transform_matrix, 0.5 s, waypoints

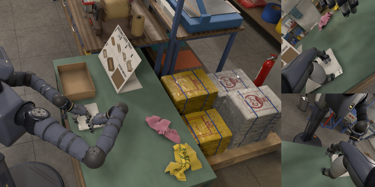R 302 -401 980, -2 2 -100, -41 91 3, 42, tips 15 18 124, 24 75 125, 6 75 125, -10 40 66, -22 39 59. L 357 -240 889, 3 -5 -100, -71 70 -6, 40, tips 15 -19 124, 24 -74 125, 6 -74 126, -10 -40 65, -21 -39 60. Base. Camera -463 -956 2270, 64 29 -72, 51 -85 11
right matrix: -0.911 -0.411 -0.024 0.302 -0.411 0.911 0.017 -0.401 0.015 0.025 -1.000 0.980; gripper: 0.042; thumb: 0.015 0.018 0.124; index: 0.024 0.075 0.125; middle: 0.006 0.075 0.125; ring: -0.010 0.040 0.066; little: -0.022 0.039 0.059
left matrix: -0.706 -0.708 0.029 0.357 -0.708 0.704 -0.052 -0.240 0.016 -0.057 -0.998 0.889; gripper: 0.040; thumb: 0.015 -0.019 0.124; index: 0.024 -0.074 0.125; middle: 0.006 -0.074 0.126; ring: -0.010 -0.040 0.065; little: -0.021 -0.039 0.060
base: 0.000 0.000 0.000

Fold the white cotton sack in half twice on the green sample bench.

right matrix: -0.992 0.123 -0.034 0.321 0.122 0.992 0.017 -0.403 0.036 0.013 -0.999 0.976; index: 0.024 0.075 0.126; ring: -0.010 0.040 0.065; little: -0.021 0.039 0.059
left matrix: -0.727 -0.686 -0.032 0.397 -0.685 0.728 -0.042 -0.220 0.052 -0.008 -0.999 0.906; gripper: 0.042; thumb: 0.015 -0.018 0.124; index: 0.024 -0.075 0.125; middle: 0.006 -0.075 0.125; little: -0.021 -0.039 0.059
